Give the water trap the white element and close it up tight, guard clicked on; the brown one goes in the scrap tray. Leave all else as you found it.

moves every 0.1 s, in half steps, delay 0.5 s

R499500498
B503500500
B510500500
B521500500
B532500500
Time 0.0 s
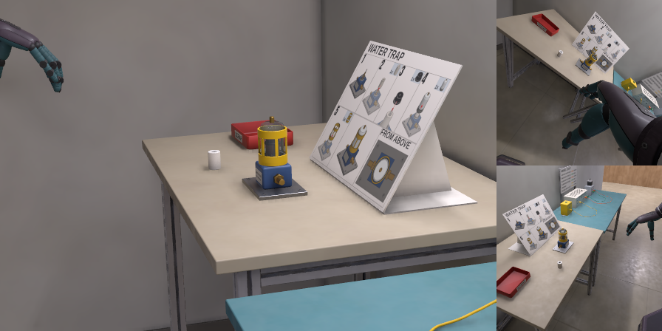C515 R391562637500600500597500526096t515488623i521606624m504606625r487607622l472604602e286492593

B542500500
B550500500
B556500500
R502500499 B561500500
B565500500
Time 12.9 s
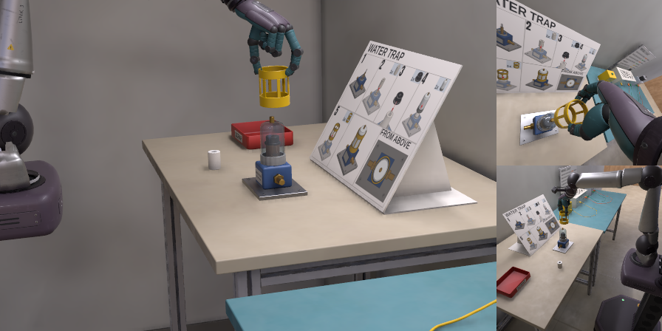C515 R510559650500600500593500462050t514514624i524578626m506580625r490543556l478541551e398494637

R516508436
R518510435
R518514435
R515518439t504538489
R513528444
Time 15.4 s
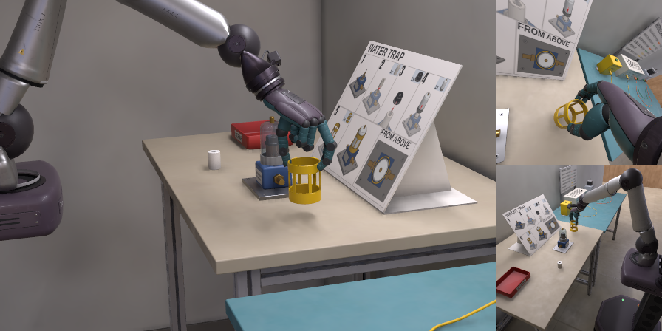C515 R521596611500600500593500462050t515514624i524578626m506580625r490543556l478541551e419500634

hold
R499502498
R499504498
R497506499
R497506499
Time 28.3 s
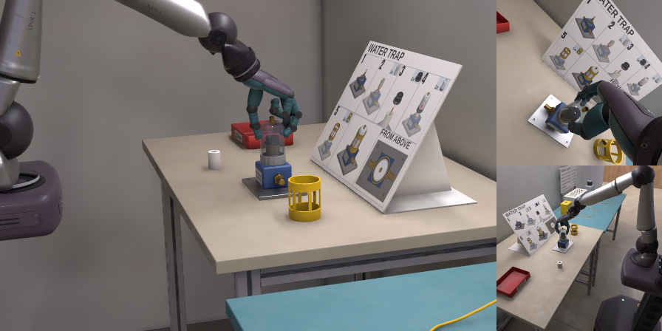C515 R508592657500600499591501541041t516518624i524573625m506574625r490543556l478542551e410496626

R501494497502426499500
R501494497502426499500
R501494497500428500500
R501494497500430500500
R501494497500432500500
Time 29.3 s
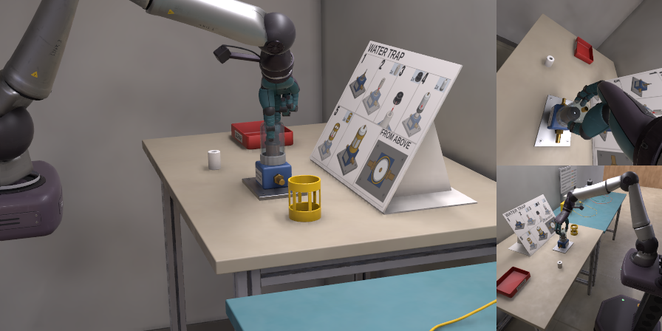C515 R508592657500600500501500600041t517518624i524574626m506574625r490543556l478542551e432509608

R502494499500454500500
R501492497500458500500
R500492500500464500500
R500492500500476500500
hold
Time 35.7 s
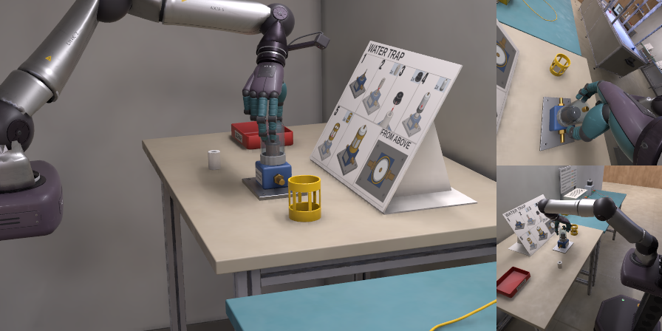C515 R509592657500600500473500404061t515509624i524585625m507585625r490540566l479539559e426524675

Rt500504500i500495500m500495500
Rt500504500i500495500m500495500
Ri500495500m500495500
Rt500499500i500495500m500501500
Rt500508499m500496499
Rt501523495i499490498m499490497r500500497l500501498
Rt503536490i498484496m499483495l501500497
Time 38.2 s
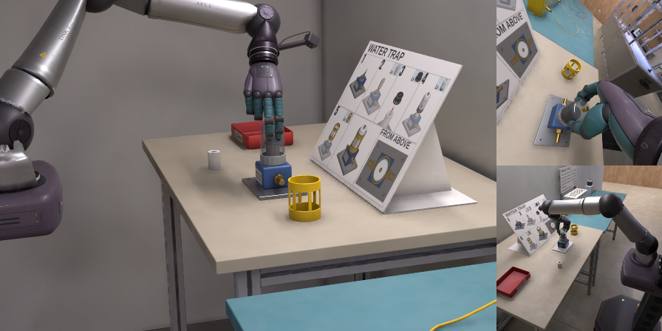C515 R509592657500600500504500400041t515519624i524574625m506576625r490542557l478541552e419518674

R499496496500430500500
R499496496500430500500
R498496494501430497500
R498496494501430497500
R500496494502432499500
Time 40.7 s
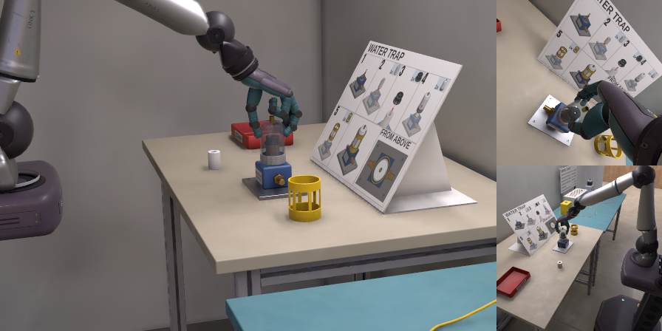C515 R508591657500600499595500532041t516519624i524574625m506575625r490542556l478542551e408495629

R503494497503436501500
R503494497503434501500
R503494497502430499500
R503494497502430499500t500538487m500483495r500501499
R503494497503428501500
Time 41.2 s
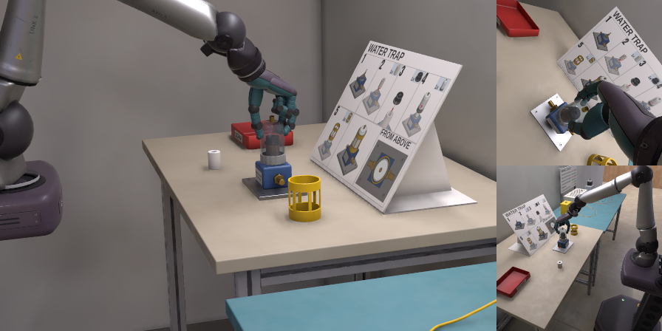C515 R508591657500600499577501564041t516519624i524574625m506575625r490542556l478542551e413497620

R501494497503430501500
R501494497503430501500
R502494499503432501500
R504494499501432502500
R504494499500436500500
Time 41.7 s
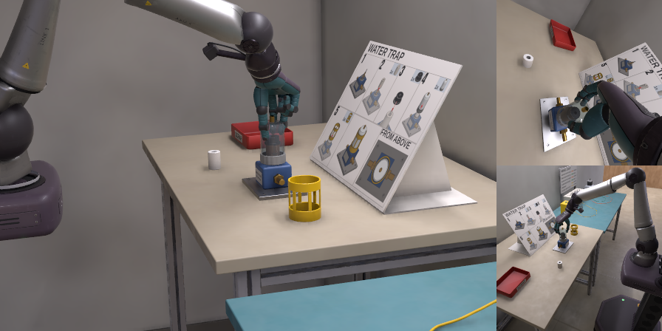C515 R508591657500600499535501594041t517519624i524574625m506575625r490542556l478542551e423503612

R502494499500440500500
R502494499502444499500
R502494499501448502500
R502494499501452502500
R502494499500458500500
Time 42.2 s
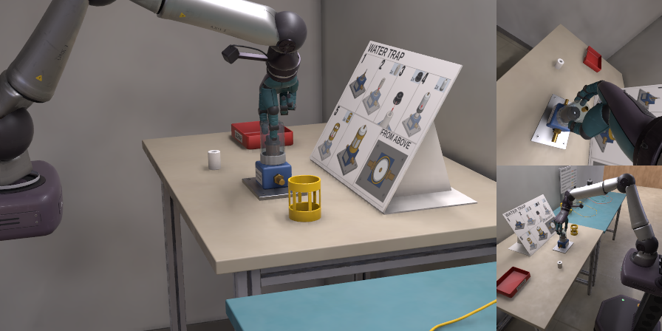C515 R508591657500600500482500598041t516519624i525574625m507575625r490543556l478542551e436512608

R502494499500464500500
R500494500500476500500
hold
hold
hold
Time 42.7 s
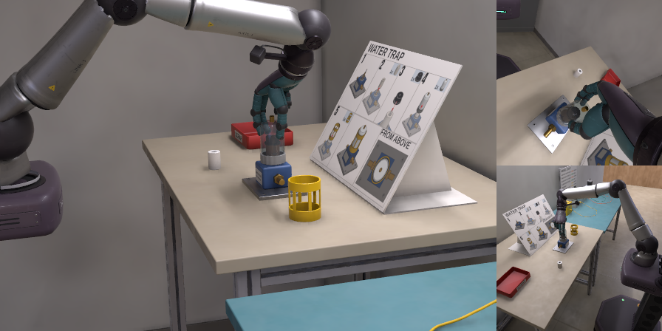C515 R508591657500600500443500582041t516519624i525574625m507576625r490543556l478542551e446520610

R500498500t500520496i498490498m500490498
R500500500t501500500i500500501m500499500
Rt500498500i500502500m500502500
Rt500496500i500504500m500504500
Rt499490499i500510499m500510499r500499502l500499501
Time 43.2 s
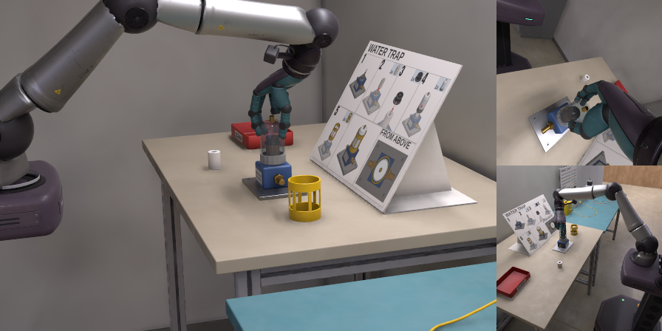C515 R508591657500600500429500571042t516519624i525575625m507576625r490543556l478542551e449523612

Rt498489499i499511499m499511499r500498506l501497503
Rt499493500i499506500m499504500r500499504l500499504
Rt499499500i499500500r500498504l500499503
Rr500499505l500501504
Rt500502500l501499505
Rr500500504
hold
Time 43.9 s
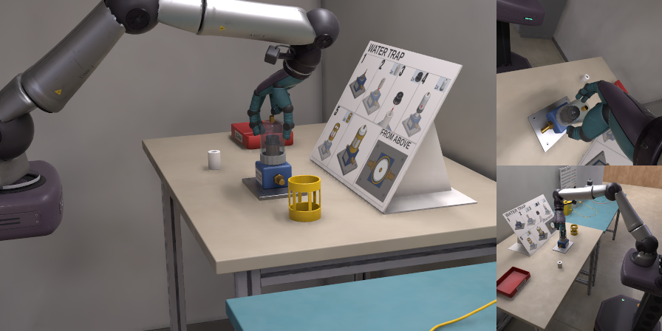C515 R508591657500600500429500571063t516508624i524586625m507587625r490541559l478540553e449524612

hold
R499498498500518500500
R497498499500538500500
R497498499500554500500
R497498499502562499500e456458487
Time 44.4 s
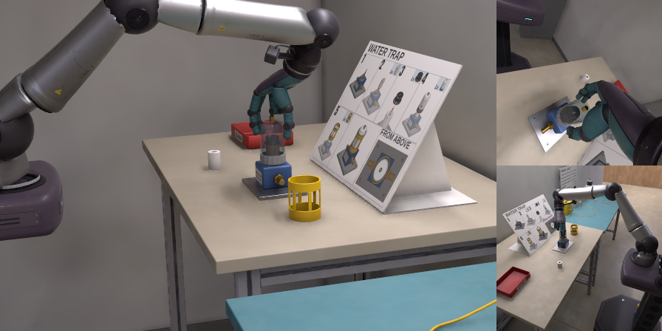C515 R508591657500600500429500571061t515509624i524584625m506584625r490540565l479539559e449524612

R499500498502570499500
R497498499500576500500
R497498499500582500500
R498498501499588498500
R498498501499594498500
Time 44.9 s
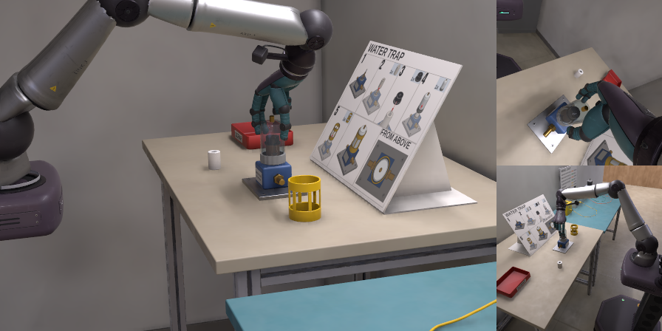C515 R508591657499600499448500585061t515509624i524584625m506584625r490540566l479539559e446520610

R498498501499598498500
R497498499501602497500
R497498499501604497500
R497498499499600498500
R497498499499596498500
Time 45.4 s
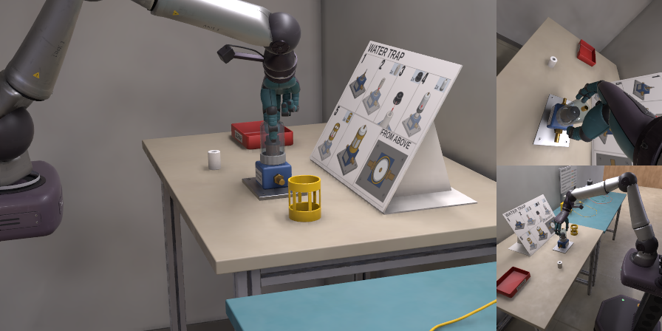C515 R508592657499600500508500600061t515509624i524584625m506584625r490540566l479539559e432509609

R498498501499588498500
R498496501499582498500
R499496503499576498500
R500496500497574499500
R500498500498576501500
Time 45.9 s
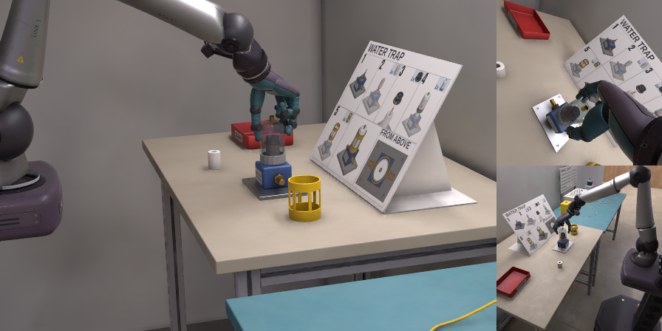C515 R508592657499600500576501564061t515509624i524584625m506584625r490540566l479539559e415498618

R500498500498578501500
R500498500497586499500
R499496498496596500500
R497496499496604500500
R500496500496604500500
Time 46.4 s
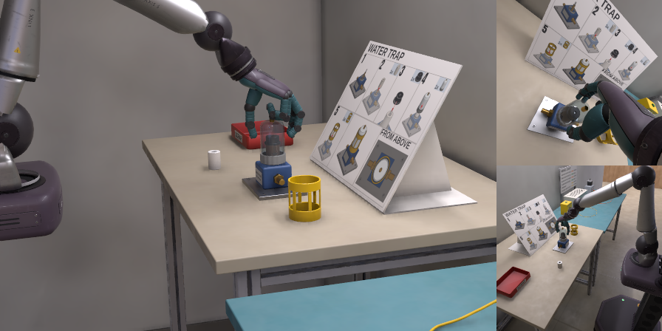C515 R508592657499600501600500507061t515509624i524584625m506584625r490540566l479539559e406496635

R498498501496600500500
R497498499496596501500
R497500499498592501500
R499500498499586503500
R499500498499578503500
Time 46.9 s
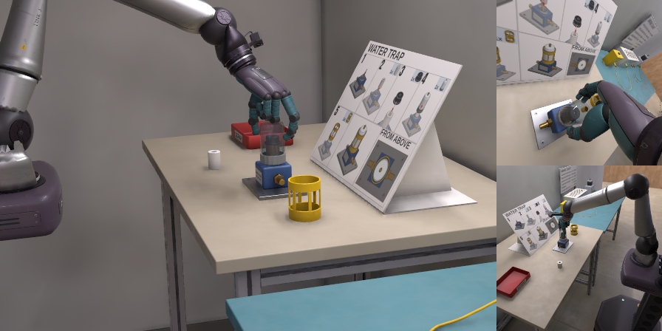C515 R508592657500600501580501439061t515509624i524584625m506584625r490540566l479539559e405501655

R497500499499572503500
R498500501499564503500
R498500501501558502500
R497500499501542502500
R497498497500524500500
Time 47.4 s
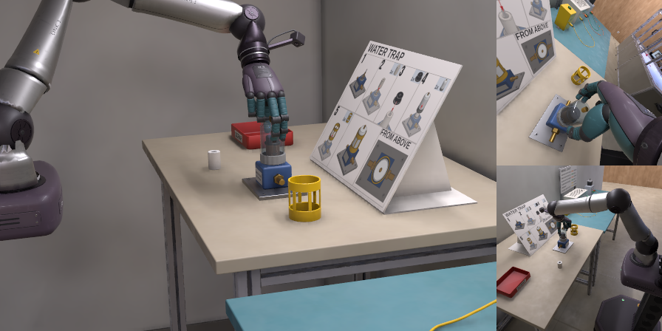C515 R509591657501600500519500402061t515509624i524584625m506584625r490540566l479539559e414513671

hold
hold
hold
Rt500506500i500495500m500495500
R499500498
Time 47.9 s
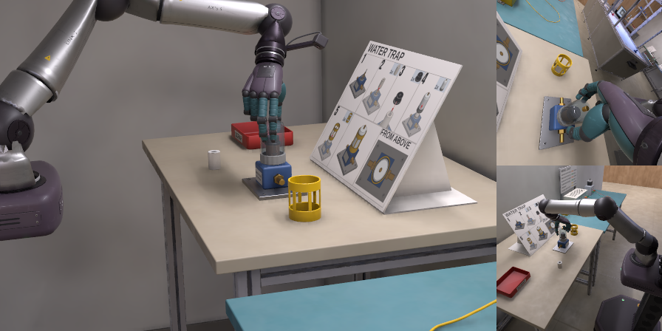C515 R508592657500600500475500403061t515509624i524584625m506584625r490540566l479539559e425523675

Ri500495500m500495500
Rt500504500i500495500m500495500
Rt500504500i500495500m500495500
Ri500495500m500495500
Rt500504500i499500500m501500500
Rt500508500i499496500m500496499
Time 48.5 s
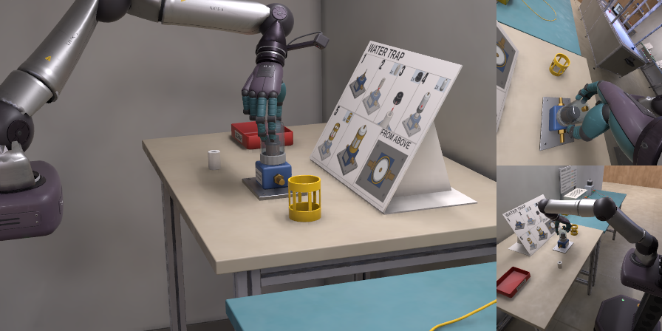C515 R508592657500600500473500404053t515513624i524581625m506581625r490540566l479539559e426524675

Rt501523496i499489498m500489497r500500498l500500498
Rt503535490i499481496m499482494r500500497
Rt503536488i498481495m499481493l501500497
Rt503538487i498479495m499479493r500500497l501501497
Rt503537487r500500497
Rl500500498
Rr500500497l500500498
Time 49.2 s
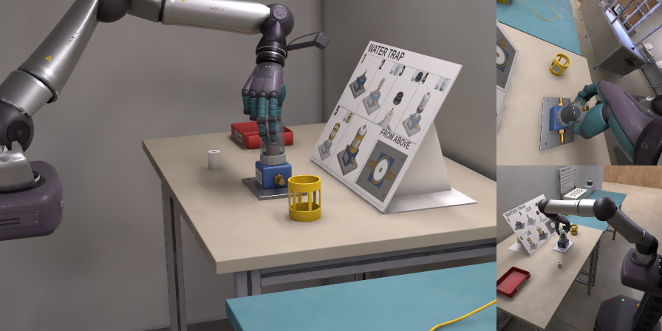C515 R508592657500600500474500404043t515518624i524576625m506576626r490540565l479539558e426524675

hold
R499498496500496500500r500501497l500501498
R499498496500486500500
R499498498500474500500
R499496498500464500500t502538487r499501499l500501498
R499496498500456500500
R499496496500450500500
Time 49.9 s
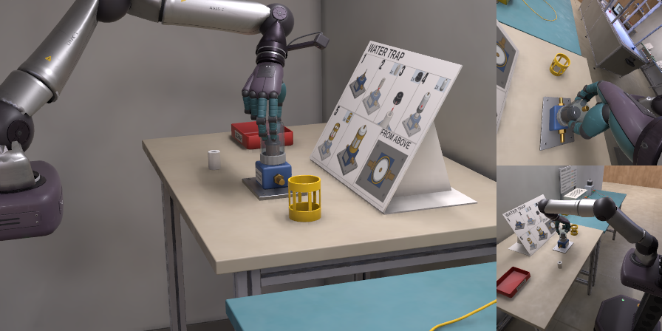C515 R508592657500600500474500404041t516519624i524575625m505575625r490540559l479540554e426524675

R499496496500444500500r500501499
R499496496500438500500
R499496496500434500500
R499496496499432498500
R499496496499432498500
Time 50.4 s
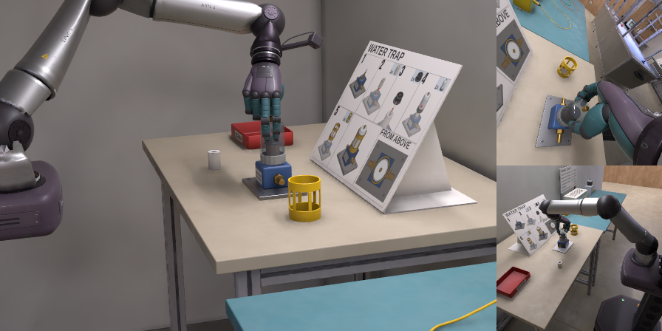C515 R508592657500600500494500400041t515519624i524575625m505575625r490541557l478541551e422520675

R499494496499430498500
R499494496500430500500
R499494496500430500500
R499494496500434500500
R500494496501436497500
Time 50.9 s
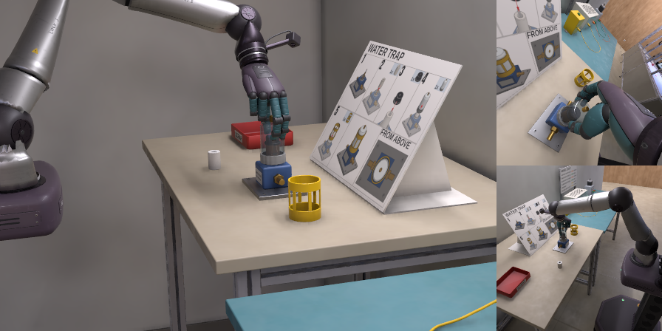C515 R508592657499600500541500409041t515518624i524574625m505575625r490542556l478541551e412510669

R500494496501440497500
R500492496502446499500
R501492497500450500500
R501492497502456499500
R501492497501464497500
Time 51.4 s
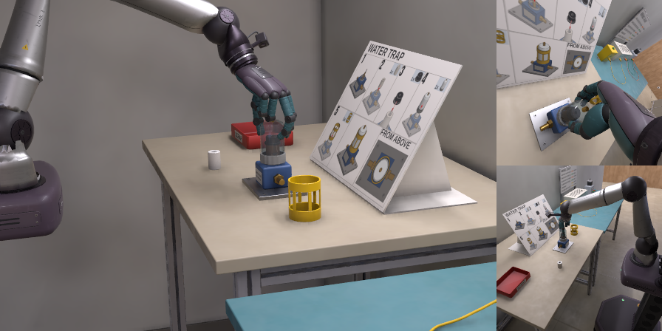C515 R508592657499600499582500443041t515518624i524574625m505575625r490542556l478541551e405502657

R501492497501478497500
hold
hold
hold
R501492497502490499500
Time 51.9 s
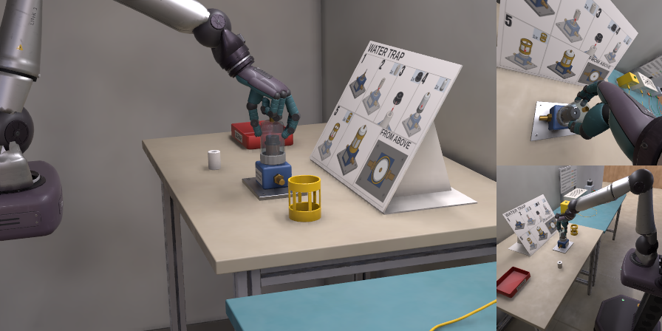C515 R508591657499600499598501481041t515518624i524574625m505575625r490542556l478541551e404497645

R501492497502476499500
R500492496502464499500
R500492496500458500500
R500492496500452500500
R500492496500448500500
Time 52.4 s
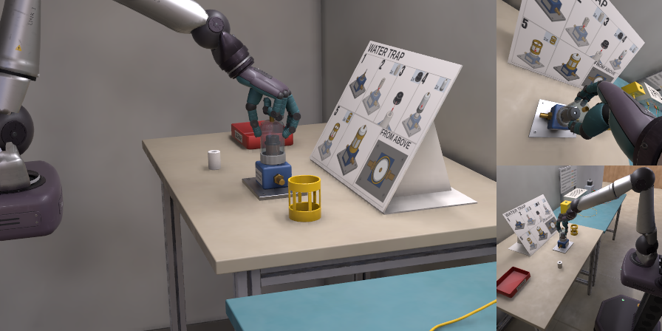C515 R508591657500600499600500491041t515518624i524574625m505575625r490542556l478541551e404496642

R500492496502444499500
R501492497502440499500
R501492497502436499500
R501492497503432501500
R501492497503428501500
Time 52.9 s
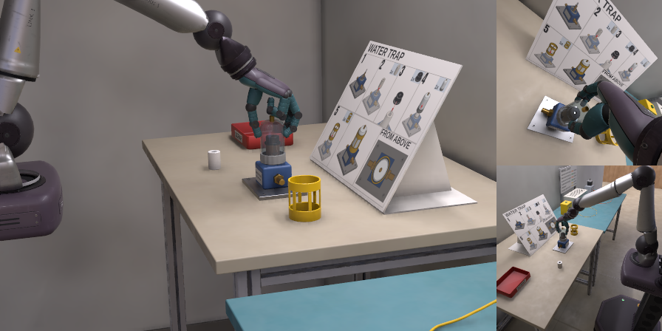C515 R508591657500600499598501518041t516518624i524574625m505575625r490542556l478541551e406495634

R501492497503426501500t501538486m501481494r500501499
R501492497504424499500
R501492497503424501500
R501492497503424501500
R502492499503424501500
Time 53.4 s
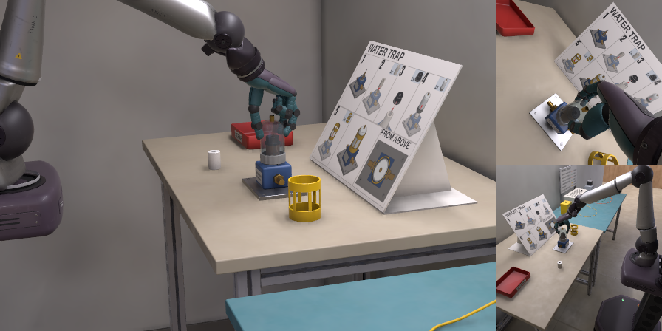C515 R508591657500600499580501560041t516518624i524574625m505575625r490542556l478541551e412497621

R502492499502424499500
R500492500500424500500
R500492500501426502500e563546502
R500492500501428502500
R500492500501432502500
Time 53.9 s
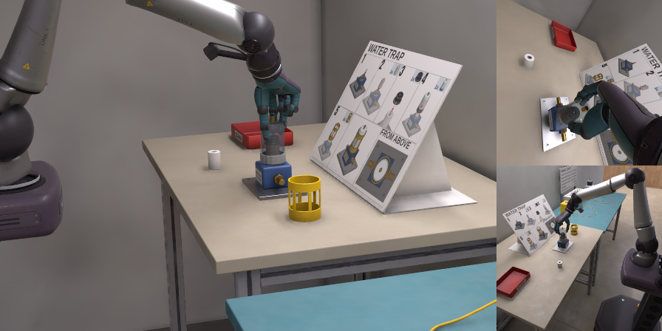C515 R508591657500600499533501594041t516518624i525574625m507575626r490543556l478541551e424503612

R500492500500434500500
R500492500500438500500
R500492500500442500500
R500492500501448502500
R500492500499452503500
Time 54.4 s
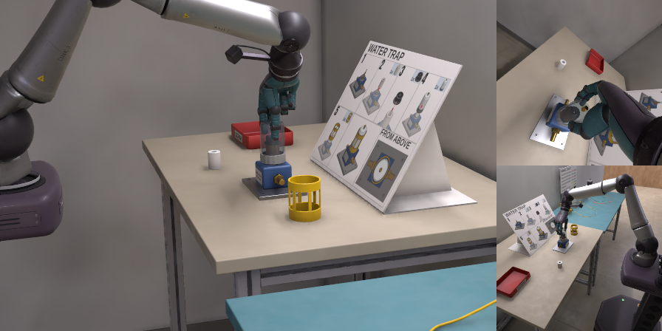C515 R508591657500600500476500597041t516519624i525574625m508575626r490543556l478541551e437513609

R499492498498456501500
R499492498500462500500
R499494498500476500500
hold
hold
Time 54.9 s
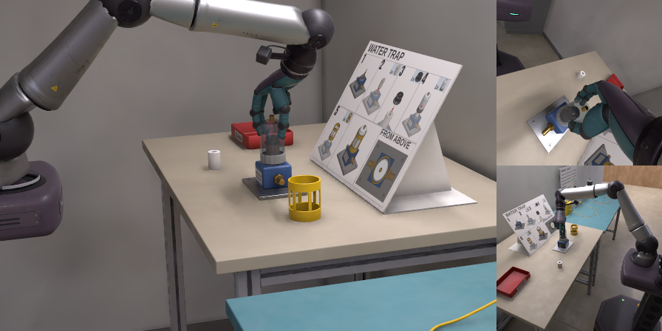C515 R508591657500600500435500576041t516519624i525575625m508575626r490543556l478541551e447521612

hold
R500496500t500520496i498489498m499489497
R500498500t501500500i500499500m500499500
Rt500498500i500502500m500502500
Rt500496500i500504500m500504500
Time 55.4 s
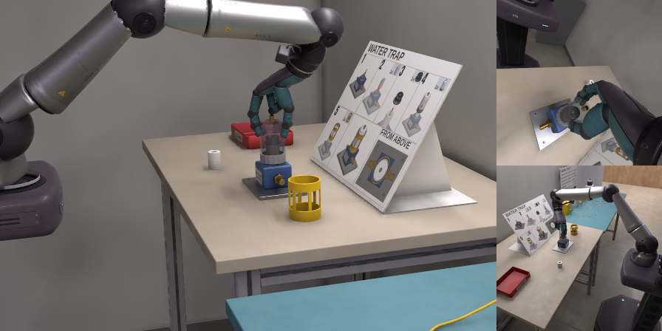C515 R508591657500600500419500558041t515519624i525575626m508576626r490543556l478541551e451526615

Rt499490499i499509499m500509499r500499502l500499501
Rt499490500i499511500m499510499r500496503l500498505
Rt500494500i499507500m499505499r500498506
Ri499501500m499500499r500499504
Rt500501500i500497500m500498500r500500503
Rm500498500r500501504l501500502
hold
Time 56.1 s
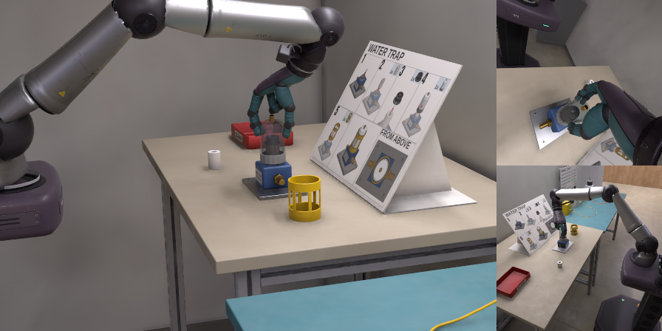C515 R509591657500600500418500558051t515514624i525580626m507581626r490543556l478541551e451526616

Rr500501503
Rr500500502l500500502
hold
Rr500499501l500500502
R497498499500502500500
